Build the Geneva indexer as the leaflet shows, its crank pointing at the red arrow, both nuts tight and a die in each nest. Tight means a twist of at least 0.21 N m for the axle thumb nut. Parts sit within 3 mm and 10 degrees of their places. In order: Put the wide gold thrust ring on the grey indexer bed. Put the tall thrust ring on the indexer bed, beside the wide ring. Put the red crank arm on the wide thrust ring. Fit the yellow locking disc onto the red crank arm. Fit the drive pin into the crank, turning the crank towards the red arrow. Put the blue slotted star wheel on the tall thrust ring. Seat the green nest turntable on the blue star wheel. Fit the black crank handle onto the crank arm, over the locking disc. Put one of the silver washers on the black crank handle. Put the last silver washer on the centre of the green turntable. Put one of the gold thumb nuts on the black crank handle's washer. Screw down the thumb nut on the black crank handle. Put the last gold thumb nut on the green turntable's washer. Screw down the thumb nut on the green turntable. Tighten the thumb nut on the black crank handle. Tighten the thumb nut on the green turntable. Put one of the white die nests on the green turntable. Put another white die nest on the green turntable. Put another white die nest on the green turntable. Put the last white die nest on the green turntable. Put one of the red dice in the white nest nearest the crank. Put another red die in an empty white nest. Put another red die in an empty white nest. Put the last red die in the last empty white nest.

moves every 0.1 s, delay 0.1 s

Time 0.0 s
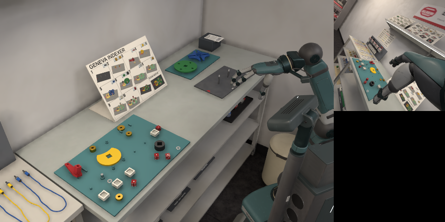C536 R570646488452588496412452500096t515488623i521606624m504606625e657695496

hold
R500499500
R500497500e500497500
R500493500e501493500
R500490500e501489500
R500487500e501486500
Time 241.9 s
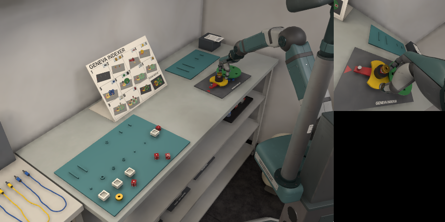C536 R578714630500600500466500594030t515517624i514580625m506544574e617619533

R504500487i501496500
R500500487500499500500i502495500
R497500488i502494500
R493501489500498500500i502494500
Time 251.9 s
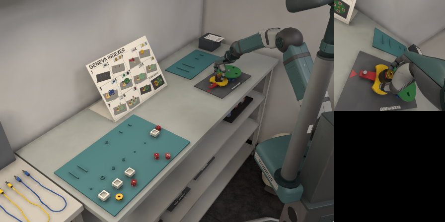C536 R572715631500600499463501593031t515517624i515582625m506544574e615620533

R502499504i500496500
Ri501494500
R500500500
hold
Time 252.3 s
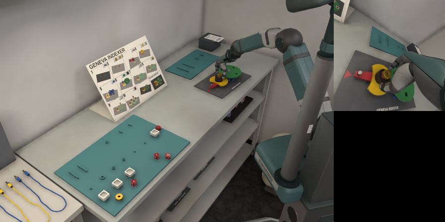C536 R573714633500600499464501593030t515517624i515579625m506544574e616621534

hold
hold
R500501500
hold
R500500500
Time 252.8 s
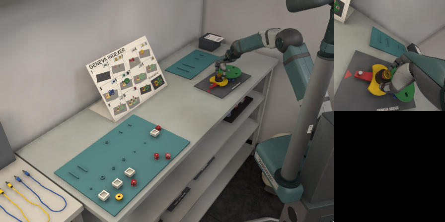C536 R573714633500600499464501593029t515517624i515577625m506544574e616621534

hold
hold
R500496500
R500491500
R500485500
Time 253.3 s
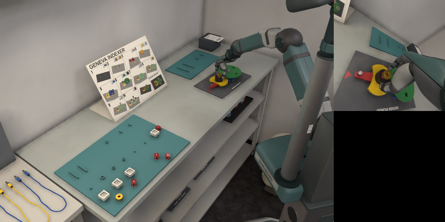C536 R573713633500600499464501593029t515517624i515577625m506544574e616621534

R500482500
R500484500
R500488500
R500493500
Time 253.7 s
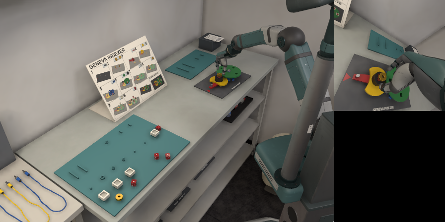C536 R573707633500600499464501593029t515517624i515577625m506544574e616619532

R500496500
R500498500
hold
hold
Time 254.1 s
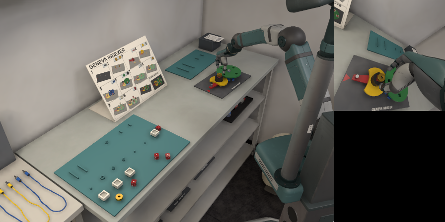C536 R573705633500600499464501593029t515517624i515577625m506544574e617618532

R494500489501497500500
R486501476501495499500t500504500i500496500m500500499
R478502463501492499500t500499500i500501500m501500500
R472503456501490499500t500504500i500496500m500500499
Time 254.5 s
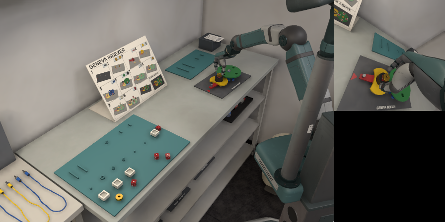C536 R569706626500600500460500591027t515518624i515575625m506544574e616616529

R470504452501489498500t500499500i500501500m500500501
R470503450500488498500
R469503450500488498500
R469503450501488499500
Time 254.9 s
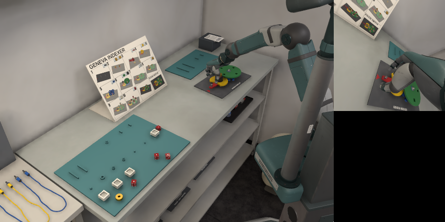C536 R557707606503600502445500583027t515518624i515576625m506544574e614610519

R468504450501488499500
R468503450501487499500
R468503449500487499500
R468504449500487499500
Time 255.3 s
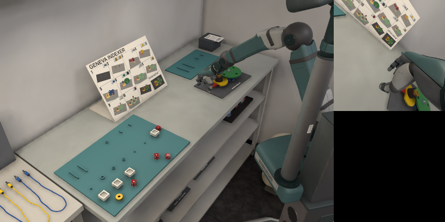C536 R545709586504600505430499572028t515517624i515576625m506544575e612606510

R468504449501486499500
R468503449501486499500
R468503449501486499500
R469503448501486499500
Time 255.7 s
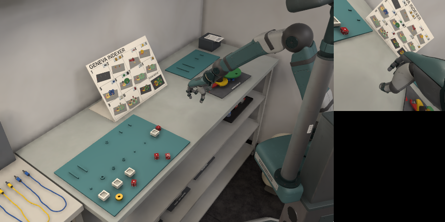C536 R532710566504600508417499556028t515517624i515576625m506544575e609604503

R468503448501485499500
R469503448501486500500
R469504448501486500500
R469504448501485500500
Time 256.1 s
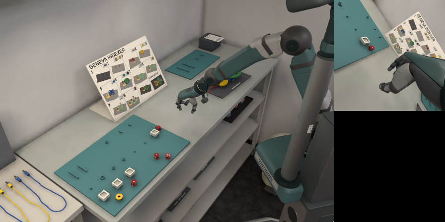C536 R519711545504599511407499538028t515517624i515576625m506544575e605604497

R469503449501485499500
R469503448501486500500
R469503448501486500500
R469503448502486500500
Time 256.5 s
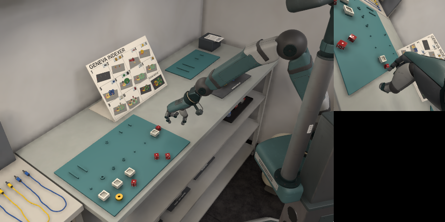C536 R507713524502599514402499517028t515517624i515576625m506544575e600605492

R469503448502486500500
R470504448501487500500
R470503448501487501500
R470503448501487501500
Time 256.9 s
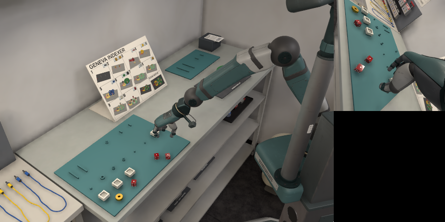C536 R494714504500599517400500497028t515517624i515576625m506544575e593608486

R470503448501488501500
R470503448501488501500
R471503449502488501500
R471504449502488500500
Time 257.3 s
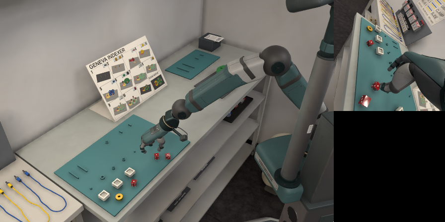C536 R481716483496598519402500479028t515517624i515576625m506544575e585613480

R471504449501489501500
R471503448501490501500
R471503449501490501500
R472503450502490501500
